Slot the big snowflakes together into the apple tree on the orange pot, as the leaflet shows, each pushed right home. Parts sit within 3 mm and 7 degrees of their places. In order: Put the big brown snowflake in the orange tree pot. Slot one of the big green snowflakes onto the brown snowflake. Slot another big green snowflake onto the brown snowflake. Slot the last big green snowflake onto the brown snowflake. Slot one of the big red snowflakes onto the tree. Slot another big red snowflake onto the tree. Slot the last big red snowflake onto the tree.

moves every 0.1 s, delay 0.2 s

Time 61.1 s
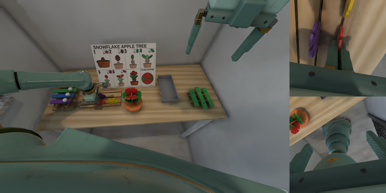C558 R547549310500600501597500475110e605501267 L427651331500600501508501400003e382557290

L500484500500500499500
L501468502499499498500
L508459509495497493500
L517459516490495487500
L525464521487494483500
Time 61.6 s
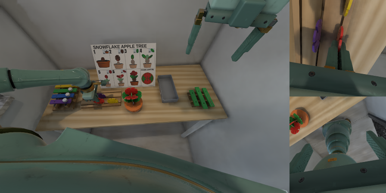C558 R547549310500600500597500475110e605501267 L427642332502600499510499400003e380553288

L531468524486493480500
L534472525485493479500
L536475525484493479500
L539478523483493479500
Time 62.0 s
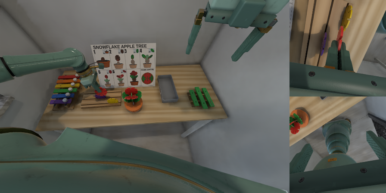C558 R547549310500600501597500475110e605501267 L438628341528594483516478404003e385553295

L541480520483494480500
L544480516482494481500
L546481512482494481500e537523520
L548483507484495483500e536533512
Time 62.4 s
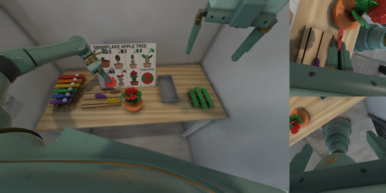C558 R547549310500600501597500475110e605501267 L455619350556575465513450414003e399558307

L547488498486496486500e532537504
L542495487491498492500e517531495
L534502478e502523490
L520507477
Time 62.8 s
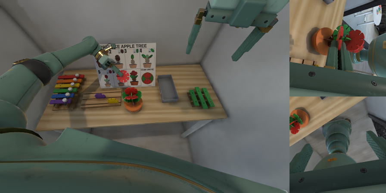C558 R547549310500600501597500475110e605501267 L474613352573551454505430429003e411572309

L508510481
L501508489
hold
hold
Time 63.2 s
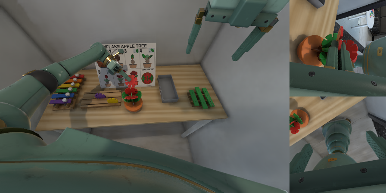C558 R547549310500600501597500475110e605501267 L482616344573550454504429430003e408576305

L499503495
L499506491501500500500
L499507491
L500506494
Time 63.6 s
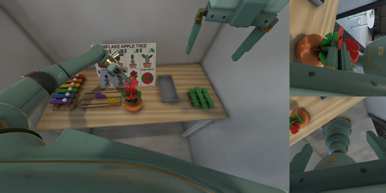C558 R547549310500600500597500475110e605501267 L482617342573550454504429429003e407577304

L501506496
L501506497
L500503499
hold
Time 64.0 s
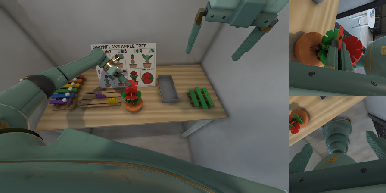C558 R547549310500600500597500475110e605501267 L482620340573551454504430429003e406578303

hold
L500500499
hold
L500501497
L499503495
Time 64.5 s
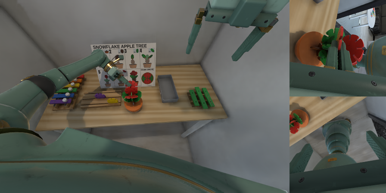C558 R547549310500600501597500475110e605501267 L482620340573550454504430429003e406578303

L499505493
L500506493
L500504495
hold
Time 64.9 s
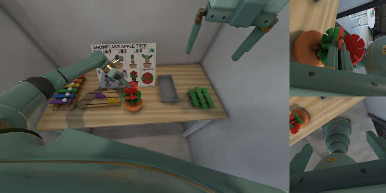C558 R547549310500600501597500475110e605501267 L482622338574550455504430429003e405579301

hold
L499500500
L499499500500500501518
hold
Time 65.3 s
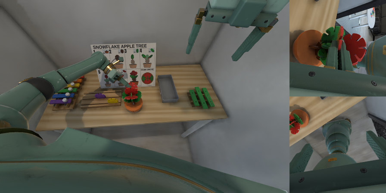C558 R547549310500600500597500475110e605501267 L482622337574550455504430429003e405579301

L500499500
hold
L499499501
L496496503
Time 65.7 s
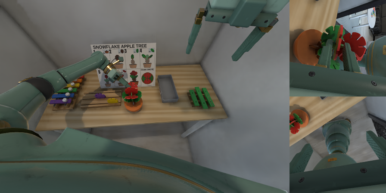C558 R547549310500600501597500475110e605501267 L481622338573551455505430429021e405579301

L492492507
L487486512
L484481517500500500533
L479475522
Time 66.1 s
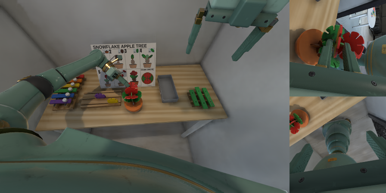C558 R547549310500600501597500475110e605501267 L477617341573551455505430429021e405577303

L477472524
L480476520e506489509
L486484514e507495507
L493492507
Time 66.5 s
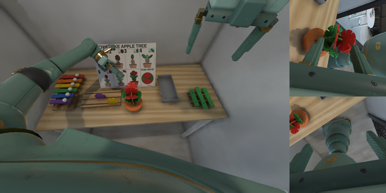C558 R547549310500600501597500475110e605501267 L469608351573551455505430429054e406571307

hold
hold
hold
hold
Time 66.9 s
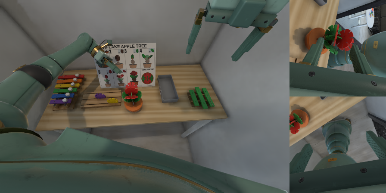C558 R547549310500600500597500475110e605501267 L467606352573551455505430429054e407570308

hold
hold
hold
hold
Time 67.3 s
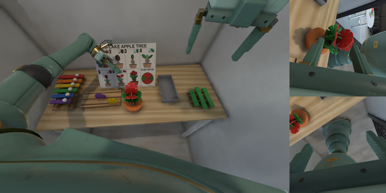C558 R547549310500600501597500475110e605501267 L468606352573551455505430429054e407570307

hold
hold
hold
hold
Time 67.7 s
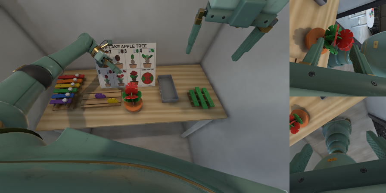C558 R547549310500600501597500475110e605501267 L468606352573551455505430429054e407570308

done
